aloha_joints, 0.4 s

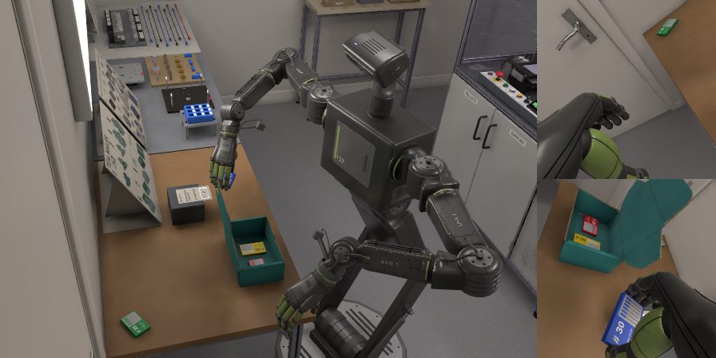R joints 88 109 -107 127 101 -42 -38, 294 -368 130, 1 0 -100, 71 70 0, 72, tips 15 7 125, 21 94 126, 4 94 125, -13 94 121, -28 92 108. L joints 83 68 -95 124 52 -59 57, 449 242 152, -2 0 -100, -98 18 2, 72, tips 15 -3 125, 21 -90 125, 4 -90 125, -12 -91 122, -27 -93 108. Torso joints 473. Base. Camera 1071 961 1278, -46 -65 -60, -83 55 4
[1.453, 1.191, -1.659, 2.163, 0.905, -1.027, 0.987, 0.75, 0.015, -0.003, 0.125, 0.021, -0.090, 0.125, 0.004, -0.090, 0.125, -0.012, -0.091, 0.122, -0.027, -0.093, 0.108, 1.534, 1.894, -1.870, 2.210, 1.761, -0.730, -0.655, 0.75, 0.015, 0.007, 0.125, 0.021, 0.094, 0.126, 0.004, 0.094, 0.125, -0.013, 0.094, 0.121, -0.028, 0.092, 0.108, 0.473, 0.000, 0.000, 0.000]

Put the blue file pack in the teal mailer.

[1.453, 1.191, -1.659, 2.163, 0.905, -1.027, 0.987, 0.75, 0.015, -0.003, 0.125, 0.021, -0.091, 0.125, 0.004, -0.090, 0.125, -0.012, -0.091, 0.122, -0.027, -0.093, 0.108, 1.493, 1.777, -1.900, 2.284, 1.775, -0.735, -0.796, 0.60, 0.015, 0.026, 0.123, 0.021, 0.084, 0.127, 0.004, 0.087, 0.125, -0.013, 0.092, 0.121, -0.028, 0.092, 0.108, 0.473, 0.000, 0.000, 0.000]
